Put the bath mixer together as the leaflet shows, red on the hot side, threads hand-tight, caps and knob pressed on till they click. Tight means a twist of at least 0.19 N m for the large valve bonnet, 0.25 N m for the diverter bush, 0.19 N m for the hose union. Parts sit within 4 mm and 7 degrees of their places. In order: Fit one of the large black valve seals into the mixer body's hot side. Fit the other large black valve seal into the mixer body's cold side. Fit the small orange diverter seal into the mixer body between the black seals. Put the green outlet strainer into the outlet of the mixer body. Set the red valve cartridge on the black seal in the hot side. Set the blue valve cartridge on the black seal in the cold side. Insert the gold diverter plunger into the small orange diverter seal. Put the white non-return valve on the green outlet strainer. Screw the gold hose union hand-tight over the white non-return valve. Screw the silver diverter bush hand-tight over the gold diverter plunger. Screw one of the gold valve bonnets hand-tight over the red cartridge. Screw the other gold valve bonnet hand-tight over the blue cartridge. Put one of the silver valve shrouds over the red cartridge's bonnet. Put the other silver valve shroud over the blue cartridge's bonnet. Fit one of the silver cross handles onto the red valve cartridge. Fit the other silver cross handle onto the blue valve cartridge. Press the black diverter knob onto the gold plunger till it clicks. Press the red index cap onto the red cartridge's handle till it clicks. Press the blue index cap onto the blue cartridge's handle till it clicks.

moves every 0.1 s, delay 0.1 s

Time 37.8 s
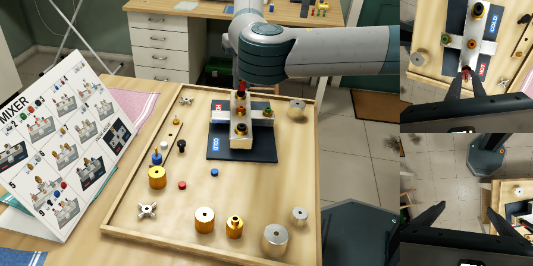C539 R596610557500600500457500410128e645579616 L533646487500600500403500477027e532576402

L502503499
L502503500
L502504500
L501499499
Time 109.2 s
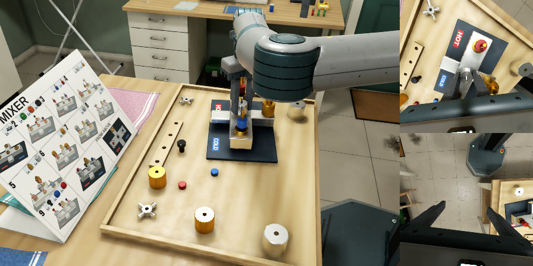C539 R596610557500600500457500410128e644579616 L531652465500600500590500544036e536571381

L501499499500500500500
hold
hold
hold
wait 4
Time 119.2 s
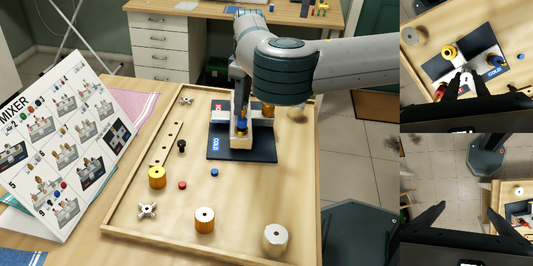C539 R596610557500600500457500410128e644579616 L531652465500600500436500423037e536573380

L500499500499564500500
L500499499499564501500
L500499499500561501500e500499502
L500499499500550501500
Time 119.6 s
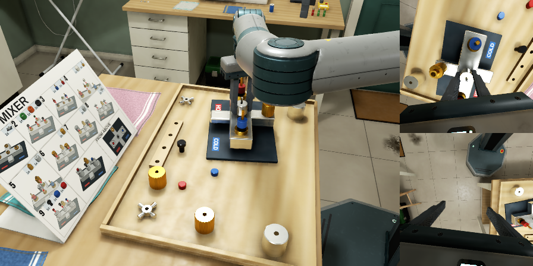C539 R596610557500600500457500410128e645579616 L531652465500600500400500498037e536573380

L500499499500538501500
L500499499500529501500
L500499500500526501500
L500499500500525501500
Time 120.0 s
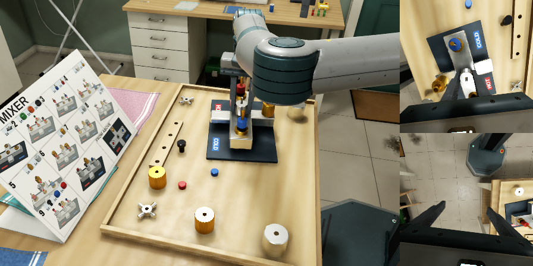C539 R596610557500600500457500410128e644579616 L531652465500600500405500531037e536573380

L500499500500525501500
L500499500500525501500e499499504
L500499500500525501500
L500499499500524501500
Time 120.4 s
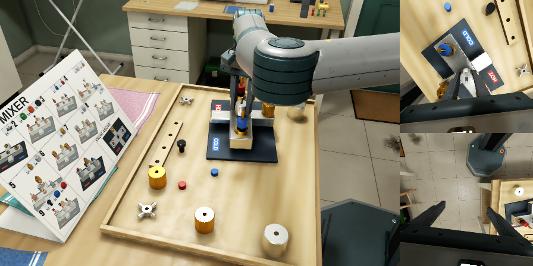C539 R596610557500600500457500410128e644579616 L531652465500600500421500562037e536572381

L500499499500524501500
L500499499500524501500
L500499499500525501500
L500499499500525501500e500498501
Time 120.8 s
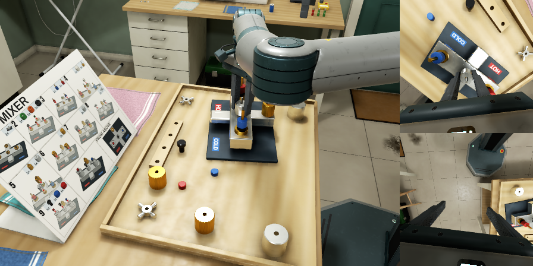C539 R596610557500600500457500410128e645579616 L531652465500600500440500580037e536573380

L500499499500525501500
L500499499500525501500
L500499499500525501500
L500499500500524501500
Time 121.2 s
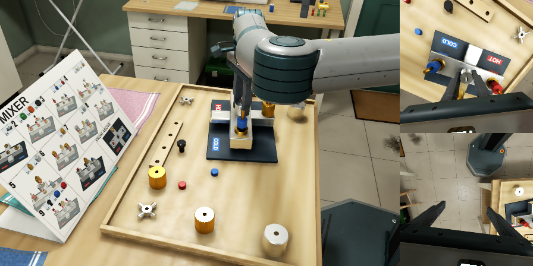C539 R596610557500600500457500410128e644580616 L531652465500600500467500595037e536572381

L500499500500524501500
L500499500500525501500e499497503
L500499500500525501500
L500499500500525501500
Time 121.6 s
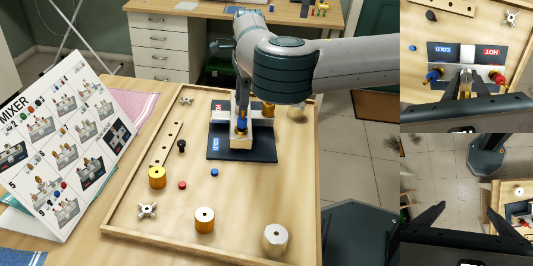C539 R596610557500600500457500410128e644579616 L531652465500600500497500600037e536572381

L500499499500524501500
L500499499500520501500
L500499499500515500500
L502499500500494500500
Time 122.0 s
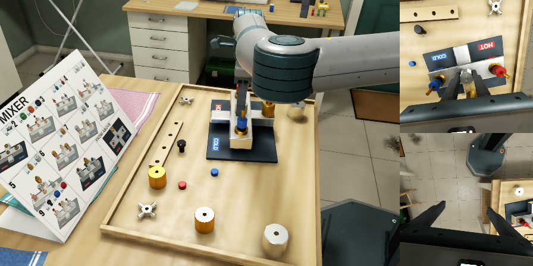C539 R596610557500600500457500410128e644579616 L531652465499600500521500598037e536572381

hold
hold
hold
hold
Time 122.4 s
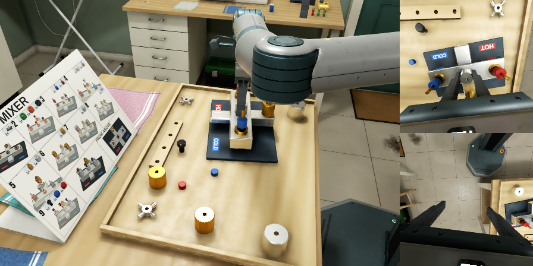C539 R596610557500600500457500410128e644579616 L531652465499600500512500599037e536572381

L502499499500502500500
L502499499500506500500
L502499499500510500500
L502499499500512500500
L501499499500512500500
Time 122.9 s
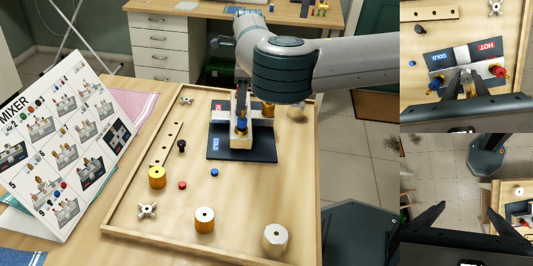C539 R596610557500600500457500410128e644579616 L531652465499600500519500598037e536572380

L501499499500511500490
hold
hold
L501499499500502500500
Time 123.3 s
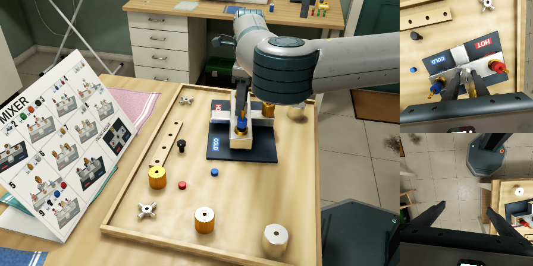C539 R596610557500600500457500410128e644579616 L531652465499600500529500596036e536572380

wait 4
L501499499500500500500
hold
hold
hold
L501499499500500500518
hold
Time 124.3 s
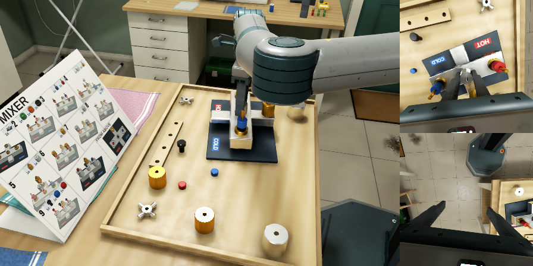C539 R596610557500600500457500410128e644579616 L531652465500600500530500595036e536572380

hold
hold
L501493500
L500479500
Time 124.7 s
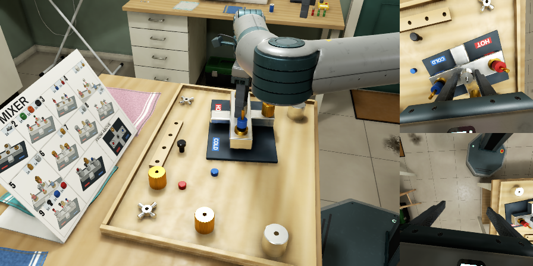C539 R596610557500600500457500410128e644579616 L531652465500600500530500595054e536572380

L499464500
L499452499
L494453493500493500500
L481465480500477500500e507482485
